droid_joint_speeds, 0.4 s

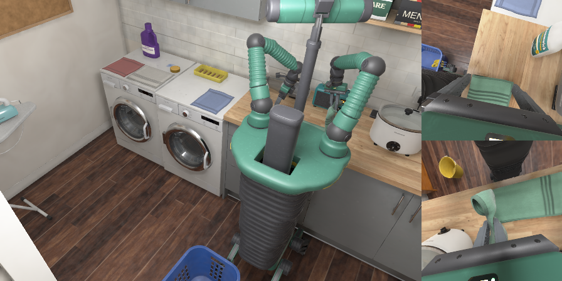R joints 26 22 59 110 -31 67 46, 416 -94 1145, 0 -18 -98, -1 98 -18, 14. L joints 53 36 73 126 -56 64 -35, 394 217 1071, 0 25 -97, 100 2 0, 110. Torso joints 752. Base. Camera -1240 -322 2205, 64 40 -66, 54 -84 1

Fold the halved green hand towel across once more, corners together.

[-0.50, 0.26, -0.09, -0.22, -0.14, 0.12, 0.40, 0.92, 1.35, -0.21, 0.96, 0.24, 0.30, 0.09, -0.62, 0.00, 0.003, 0.000, 0.000, 0.000]
